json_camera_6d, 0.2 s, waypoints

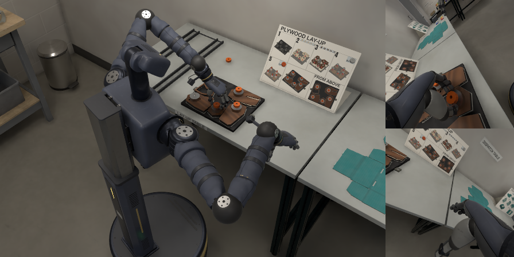R 336 90 1556, 4 69 72, 78 -47 41, 96, tips 15 -12 123, 21 106 124, 4 106 125, -13 107 122, -28 104 102. L 115 -115 1892, 4 69 72, -88 -32 35, 37, tips 14 -21 124, 23 -73 125, 6 -73 125, -10 -40 66, -21 -39 60. Base. Camera 1351, -4 -69 -72
{"right": {"position": [0.336, 0.090, 1.556], "rotation": [-0.624, -0.543, 0.561, 0.780, -0.472, 0.411], "gripper": 0.096, "thumb": [0.015, -0.012, 0.123], "index": [0.021, 0.106, 0.124], "middle": [0.004, 0.106, 0.125], "ring": [-0.013, 0.107, 0.122], "little": [-0.028, 0.104, 0.102]}, "left": {"position": [0.115, -0.115, 1.892], "rotation": [-0.471, 0.648, -0.598, -0.881, -0.317, 0.351], "gripper": 0.037, "thumb": [0.014, -0.021, 0.124], "index": [0.023, -0.073, 0.125], "middle": [0.006, -0.073, 0.125], "ring": [-0.010, -0.040, 0.066], "little": [-0.021, -0.039, 0.060]}, "base": [0.000, 0.000, 0.000]}

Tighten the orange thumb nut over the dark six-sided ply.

{"right": {"position": [0.336, 0.090, 1.556], "rotation": [-0.624, -0.543, 0.562, 0.780, -0.472, 0.411], "gripper": 0.096, "thumb": [0.015, -0.012, 0.123], "index": [0.021, 0.106, 0.124], "middle": [0.004, 0.106, 0.125], "ring": [-0.013, 0.107, 0.122], "little": [-0.028, 0.104, 0.102]}, "left": {"position": [0.115, -0.115, 1.892], "rotation": [-0.278, 0.699, -0.659, -0.960, -0.175, 0.219], "gripper": 0.036, "thumb": [0.014, -0.021, 0.124], "index": [0.023, -0.072, 0.125], "middle": [0.006, -0.073, 0.125], "ring": [-0.010, -0.040, 0.066], "little": [-0.021, -0.039, 0.060]}, "base": [0.000, 0.000, 0.000]}
